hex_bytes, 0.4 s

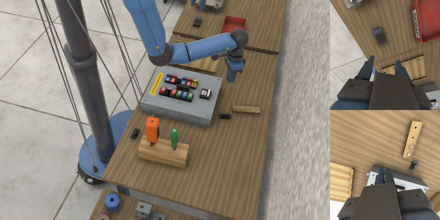R 296 991 991, 1 100 0, 21 0 -98, 8. L 176 936 1486, 0 100 0, 63 0 -78, 60. Base. Camera 1102, 0 78 63, 100 0 0

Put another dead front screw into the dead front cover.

6C05E280B800800800FFF8008008008008008005C3800800800
